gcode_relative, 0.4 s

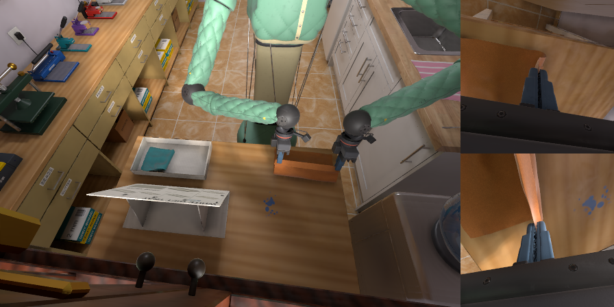R 692 3 84, 32 1 -95, 95 1 32, 2. L 705 237 85, 31 -1 -95, 95 0 31, 2. Base. Camera 1157 -110 868, -52 -11 -85, -12 99 -5

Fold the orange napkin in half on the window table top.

T1 G91 G1 X-22.5 Y0.8 Z-9.1 A0.3 B-6.5 C0.0 S0.9
T2 G91 G1 X-24.5 Y1.3 Z-10.7 A0.1 B-6.5 C-0.2 S0.0
